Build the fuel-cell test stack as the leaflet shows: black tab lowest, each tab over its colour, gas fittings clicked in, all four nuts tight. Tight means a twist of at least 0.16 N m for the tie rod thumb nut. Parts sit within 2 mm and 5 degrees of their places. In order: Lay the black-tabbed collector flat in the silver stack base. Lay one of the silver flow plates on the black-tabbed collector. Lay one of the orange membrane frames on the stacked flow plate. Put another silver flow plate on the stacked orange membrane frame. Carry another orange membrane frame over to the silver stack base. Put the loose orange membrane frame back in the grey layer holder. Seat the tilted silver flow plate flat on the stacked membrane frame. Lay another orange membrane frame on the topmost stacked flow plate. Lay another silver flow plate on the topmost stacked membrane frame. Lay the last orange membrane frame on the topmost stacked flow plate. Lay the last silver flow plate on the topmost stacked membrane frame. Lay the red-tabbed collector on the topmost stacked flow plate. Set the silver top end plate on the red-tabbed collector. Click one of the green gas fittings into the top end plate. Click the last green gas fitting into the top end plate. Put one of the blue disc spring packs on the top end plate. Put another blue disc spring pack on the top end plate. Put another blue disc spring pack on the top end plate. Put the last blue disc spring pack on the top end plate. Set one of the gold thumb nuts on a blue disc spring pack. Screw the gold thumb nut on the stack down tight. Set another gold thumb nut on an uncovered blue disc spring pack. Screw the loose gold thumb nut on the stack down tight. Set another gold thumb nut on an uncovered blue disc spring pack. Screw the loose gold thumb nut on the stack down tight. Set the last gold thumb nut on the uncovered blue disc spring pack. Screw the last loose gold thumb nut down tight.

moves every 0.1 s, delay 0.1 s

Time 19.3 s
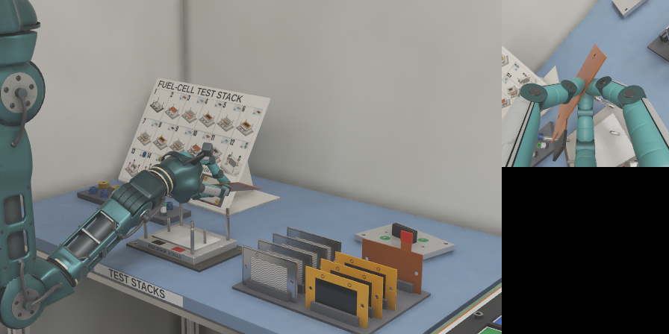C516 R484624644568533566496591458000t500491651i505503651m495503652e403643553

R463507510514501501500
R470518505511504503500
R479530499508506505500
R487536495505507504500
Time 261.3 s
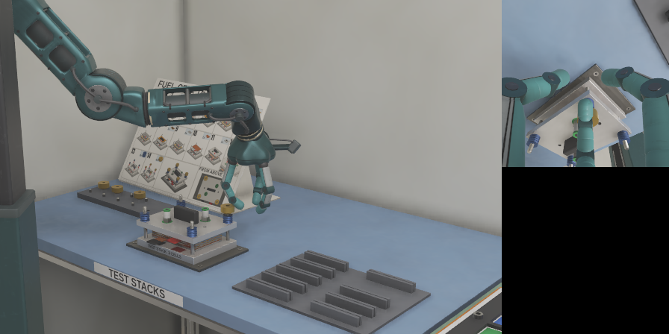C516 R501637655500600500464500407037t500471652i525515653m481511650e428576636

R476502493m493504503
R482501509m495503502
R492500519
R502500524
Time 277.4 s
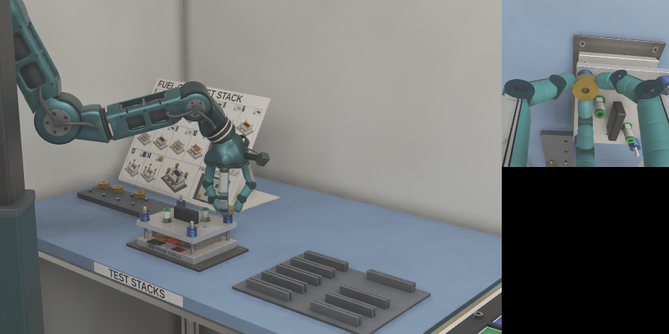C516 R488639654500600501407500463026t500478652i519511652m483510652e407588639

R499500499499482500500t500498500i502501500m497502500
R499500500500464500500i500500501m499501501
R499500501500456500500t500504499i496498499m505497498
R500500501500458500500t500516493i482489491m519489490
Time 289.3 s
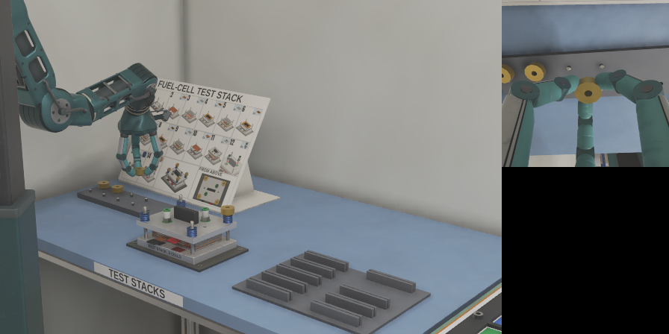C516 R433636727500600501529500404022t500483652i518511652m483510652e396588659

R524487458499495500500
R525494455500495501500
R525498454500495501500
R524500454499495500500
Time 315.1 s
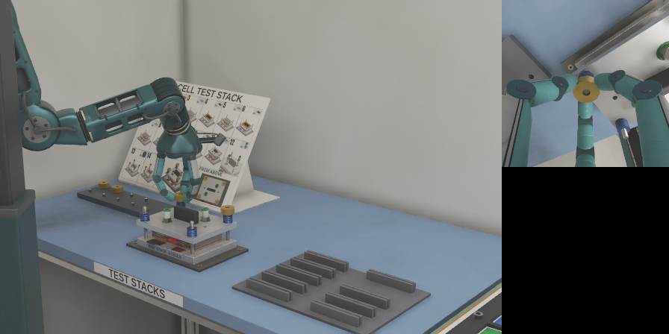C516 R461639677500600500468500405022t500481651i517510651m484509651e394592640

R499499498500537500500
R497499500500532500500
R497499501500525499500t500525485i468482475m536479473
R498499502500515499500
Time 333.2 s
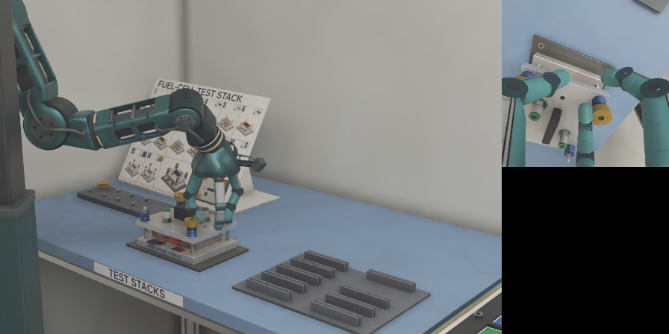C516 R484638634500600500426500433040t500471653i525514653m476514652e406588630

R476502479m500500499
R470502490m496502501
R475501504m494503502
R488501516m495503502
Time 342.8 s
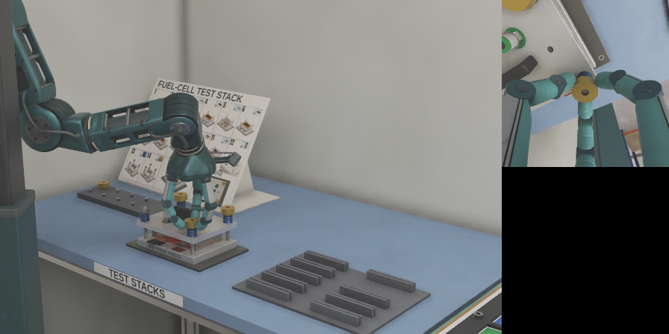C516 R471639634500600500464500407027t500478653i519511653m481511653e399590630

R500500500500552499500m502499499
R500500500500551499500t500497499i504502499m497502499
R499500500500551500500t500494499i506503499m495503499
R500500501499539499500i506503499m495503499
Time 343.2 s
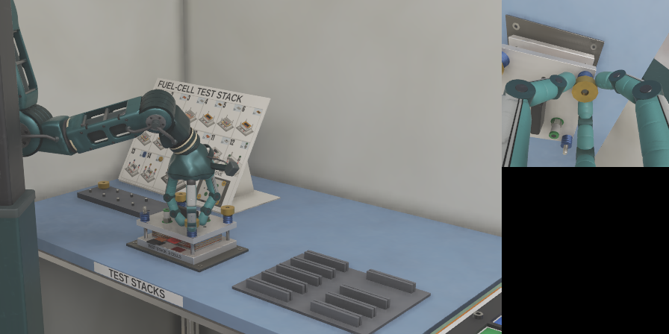C516 R471639634499600500413500451028t500478653i519511653m481511653e391592633

R501500501499517499500t500497500i503502500m497502500
R500500500500493500500m499501501
R500500500500472500500
R499501500500460500500i499500500
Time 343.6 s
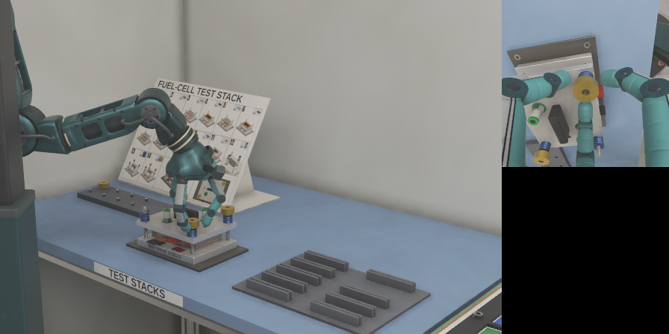C516 R471639634500600500402500478038t500473652i524514652m476514652e389593634

R500500500500457500500
R501499500500457500500t500504500i496498500m505497500
R500500500500457500500
R500500500501467500500
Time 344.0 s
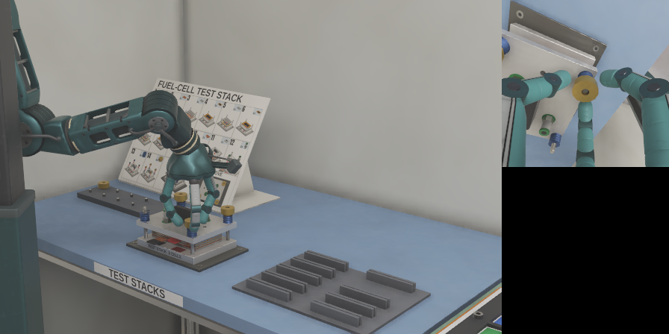C516 R471639634500600499434500425037t500473652i523513652m477513653e395592631

R501500500501484500500m501499499
Rt500506498i492495497m509495496
Rt500514494i482490491m519489490
Rt500520490i475486484m527485483
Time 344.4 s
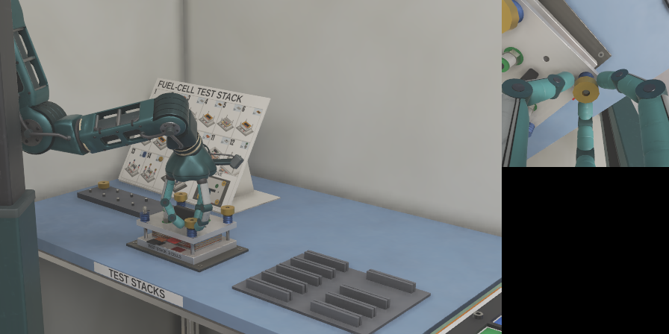C516 R471639634500600500460501409026t500479651i519511652m481511652e399590630

Rt500523487i470483478m531482477
R501499500500509500500t500518491i476486485m526485483
R500499500500524500500t500517491
R500499500499534500500t500520489i474485482m529483480
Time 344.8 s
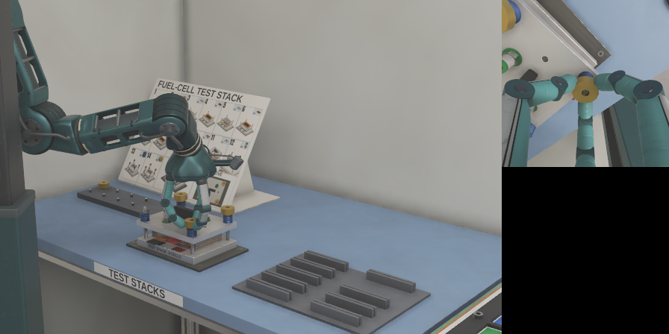C516 R471639634500600500455500411022t500481650i517510651m483510651e399591630

R500499500499537500500t500522488i472484480m530483478
R500499500500537500500
R500499500500537500500t500523487i470483479m531482477
R500498500500533499500t500524486i469482477m533481475
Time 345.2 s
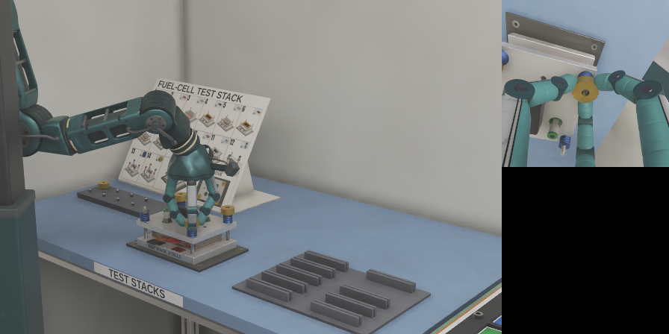C516 R471639634499600500412499453022t500481650i517510651m483510651e391593633

R500498500500526499500t500526485i468481475m534480473
R501498500500517500500
R501498500500508500500
hold
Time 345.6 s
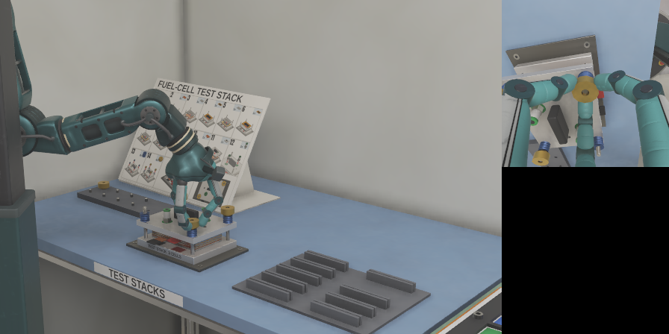C516 R471639634500600500401500484022t500481650i517510650m483510651e389593634

hold
Rt500520489i475485483m527484481
Rt500507497i491495496m510494495
Rt500499500i501500500m499500500
Rt500499500
Rt500498500i501501500m499501500
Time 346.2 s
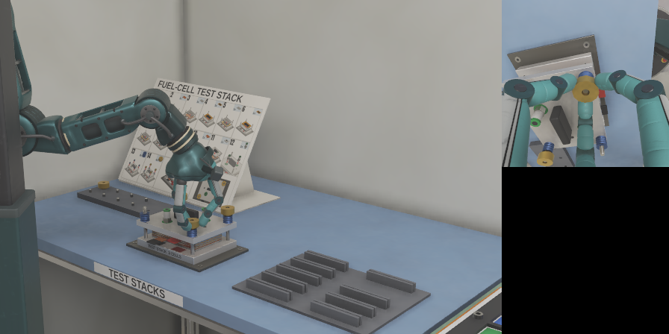C516 R471639634500600500401500486026t500479651i519511651m481511652e389593634

Rt500498499i501501499m499500499
Rt500498500
Rt500499500
hold
R499501500500499500500
R499501500500495500500
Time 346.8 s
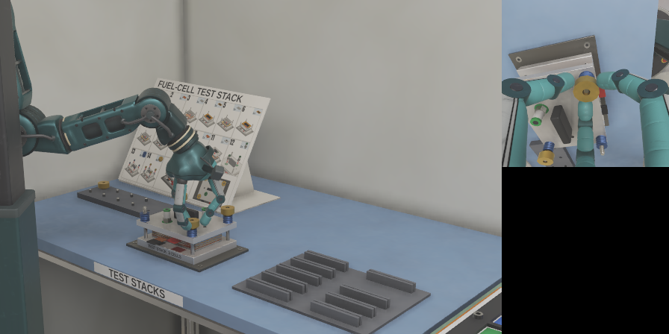C516 R471639634500600500401500486030t500477651i520512651m480512651e389593634

R499500500500479500500
R500500500499462500500
R500500499500455500500m499501500
R500500499500454500500
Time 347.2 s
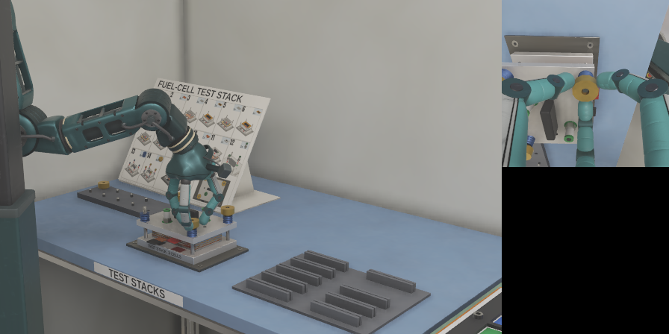C516 R471639634500600500410500456030t500477651i520512651m480512651e390593633

R500500499500455500500
R501500500500454500500t500499502i501501502m500500501
R501500500500454500500t500501502i499500502m502499501
R501499500500458501500
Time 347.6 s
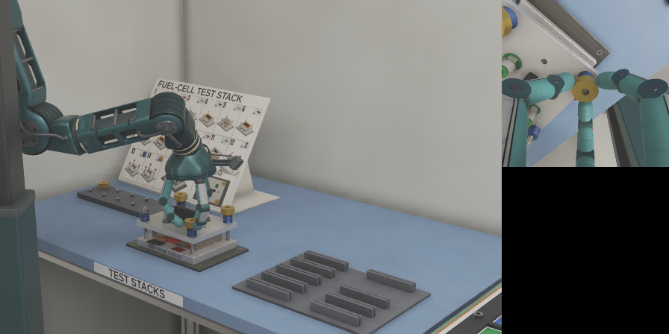C516 R471639634501600500460500408031t500477651i521512651m479512651e399590630

R500499500500474501500t500501500i499500500m500500501
R500500500t500506498i492496497m507496497
R500500500500499500500t500512495i486492493m514492493
Rt500512495i486492493m515491493
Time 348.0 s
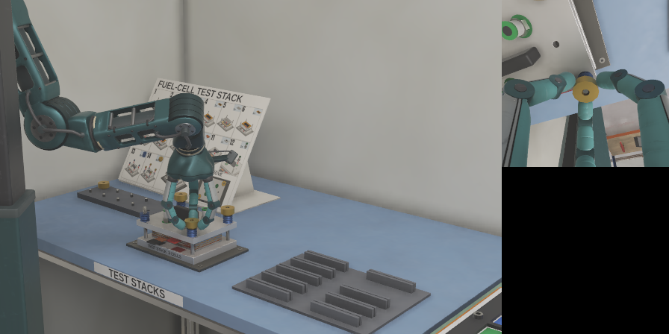C516 R471639634500600500499500400026t500479652i518510652m481511652e406588629

Rt500516492i480489489m521488488
R500499499500503500500t500520489i475486484m525485484
R500499499500518500500
R500499499500534500500
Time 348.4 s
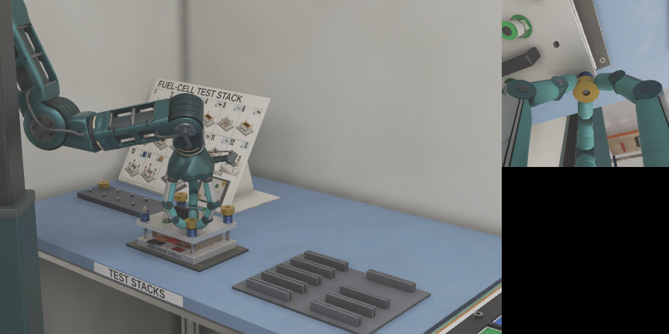C516 R471639634500600500498500400023t500481651i517510651m483510651e406588629

R500499499500540500500t500523488i472484481m528484481
R500499499500541500500t500521488i473485482m526485482
R500499499500541499500t500524487i470483479m529483479
R500499499500541499500t500526484i467481475m532481475
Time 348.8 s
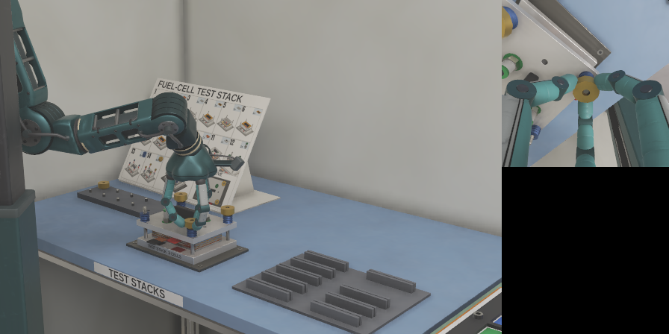C516 R471639634499600500445500417022t500481651i517510651m483510651e398591631

R500499499500541500500t500528483i466480473m534481473
R500499499499540500500
R499499499499533499500
R499498499500524499500
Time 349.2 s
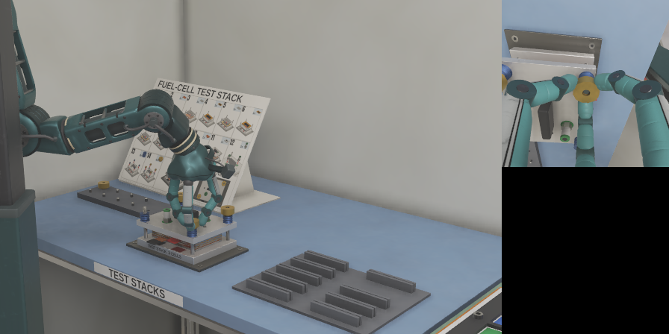C516 R471639634499600500407499464022t500482651i517510651m483510651e390593633

R499498499500513500500
hold
R499499499
hold
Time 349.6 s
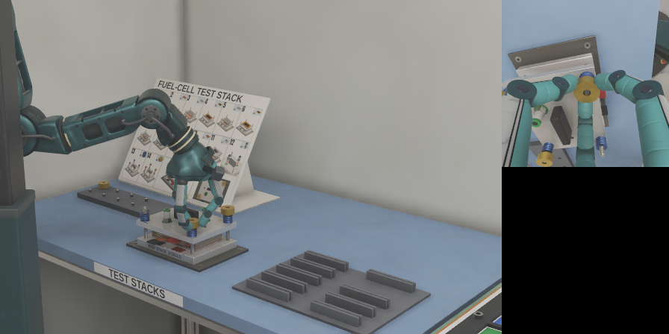C516 R472639634500600500401500485021t500482651i517510651m484510651e389593634

Rt500521489i473484482m526485483
Rt500507497i490494496m510495496
Rt500499500i500500501m499500500
Rt500499500i501500500
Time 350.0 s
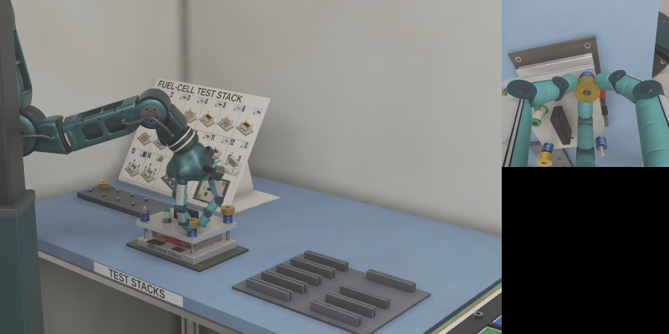C516 R472639634500600500401500485023t500481651i518510652m483510652e389593634

Rt500499499i501501499m499500499
R499500500t500499499i502501499m499500499
Rt500498499i503502499m498501499
Rt500498500i502501500
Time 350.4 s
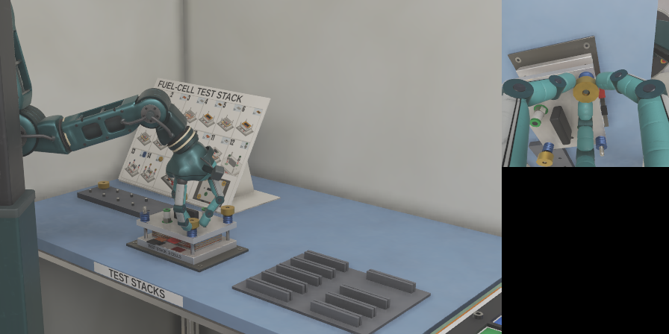C516 R471639634500600500401500486028t500478651i520511651m480511651e389593634

hold
R499500501500499500500t500498501m499501501
R500500501500495500500t500497501i501501501m499501501
R500500500500478500500m498501501
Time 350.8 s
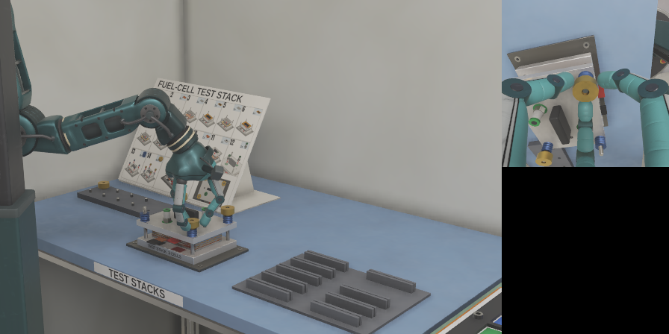C516 R471639634500600500401500484032t500476651i521512651m479512651e389593634

R500500499500461500500t500501501i500500501m500500501
R500500499500454500500t500504501i497498501m503498501
R501499499500456500500i496498500
R501500500501472500500t500501500i499499500m501500500
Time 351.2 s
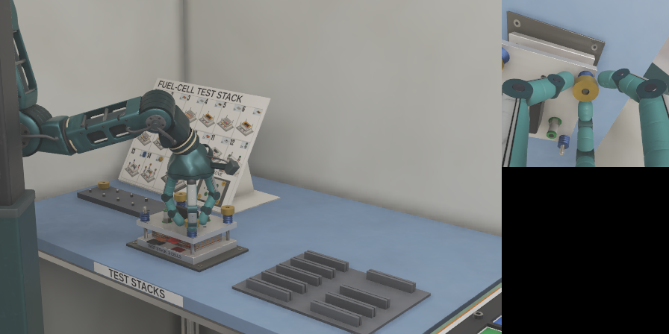C516 R471639634500600499425500433031t500477653i521512653m479512653e392592632

R500500500t500505498i493496497m506496497
Rt500501500i499499500m502499500
Ri498499500m502499500
Rt500511495i488493494m512493494
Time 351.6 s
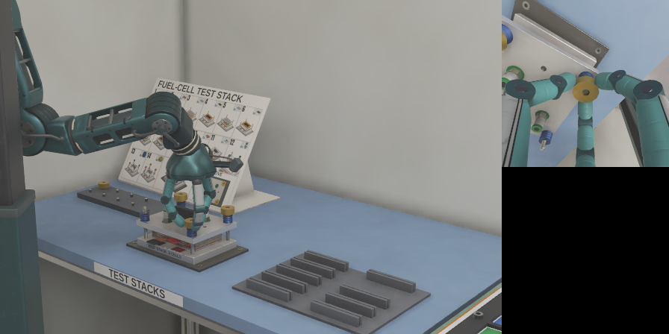C516 R471639634500600500437500422027t500478653i519511652m481511652e396591631

Rt500523488i473484483m526485483
Rt500531481i464479471m535480472
R500499500500503500500
R500499500500516500500
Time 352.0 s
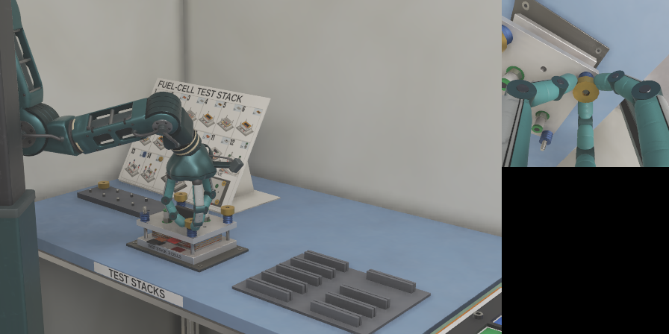C516 R471639634500600500436500423022t500481651i516509651m483510651e395592631

R499499500500531500500i466480473
R499499500500538500500t500527483i467481473
R498499501500538500500
R498499502500533500500
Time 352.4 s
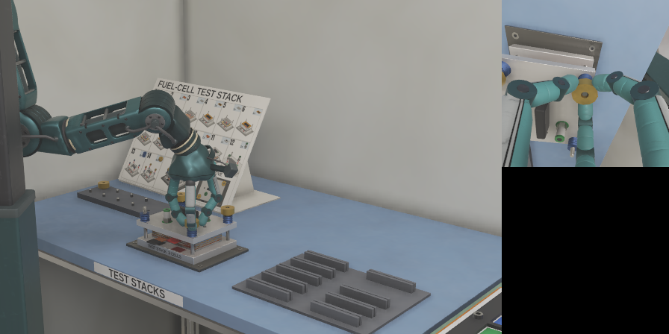C516 R471639634499600500410500457022t500482651i515509651m481511652e392592633

R500499502499525499500t500529483i469482475
R502499501499515499500
Ri466480473m532481474
hold
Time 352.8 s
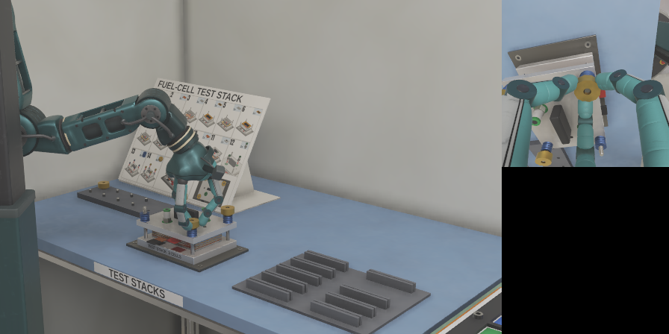C516 R471639635500600500401500485021t500483651i518511651m485509650e389593634

R499499498
Rt500520489i472484482m525486483
Rt500507497i489494496m509495496
Rt500499500i500500501m499500500
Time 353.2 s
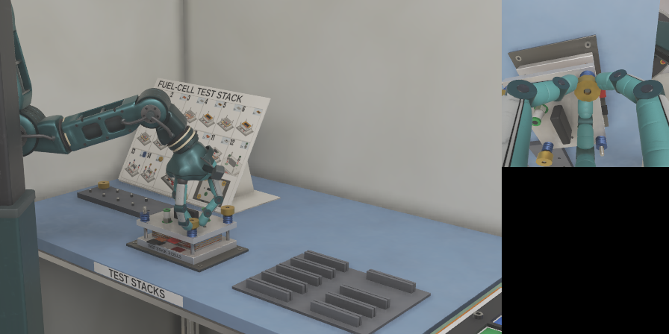C516 R471639635500600500401500485022t500482651i519511652m484509651e389593634

Rt500499500i501500500
Rt500499499i501501499m499501499
Rt500499499i502501499m499500499
Rt500498499i503502499m498501499
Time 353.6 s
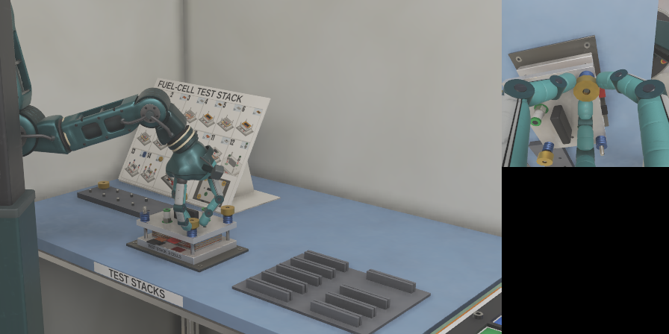C516 R471639634501600500401501486027t500479651i520511652m482511651e389593634

Rt500498500i502501500
R499499500t500498500
R499494500t500499500
R499489502t500497501i502501501m497502501
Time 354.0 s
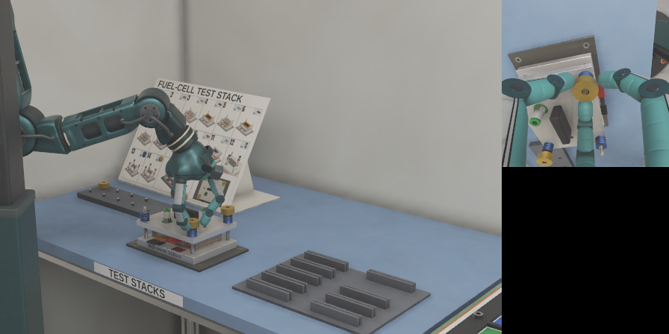C516 R471638634500600500401500486031t500477651i522513651m480512650e389593634

R496488508500498501500t500496501m496502502
R492490517500495501500t500496501i502501501m496502502
R484495530500490500500t500497501i502501500
R478498541500486500500m498501500
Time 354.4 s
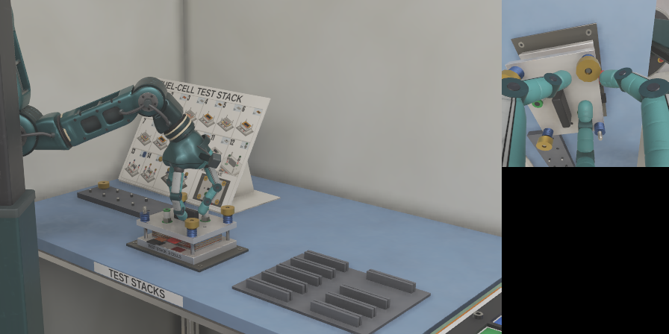C516 R467634642500600499402500478038t500473652i524514652m476514652e386593635

R475500545500484500500m499501500
R475500545501482500500t500499500
R476500544501482500500
R477500544500482501500
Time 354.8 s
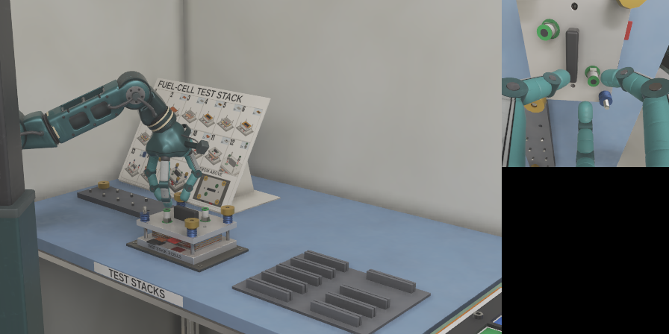C516 R456633661501600499412500453041t500471652i525514652m475514652e379594636

R477500544500482501500
R477500543501482500500
R477500542501482500500
R477500542501482501500
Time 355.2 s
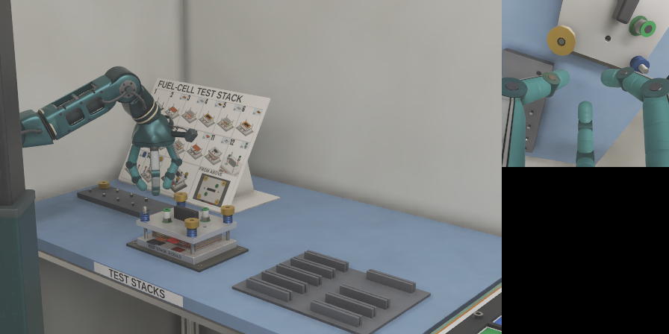C516 R445633680501600499428500431041t500471652i525514652m475514652e377594636

R478500542501482501500
R478500543501482500500
R477500544501482500500
R476500545500482500500
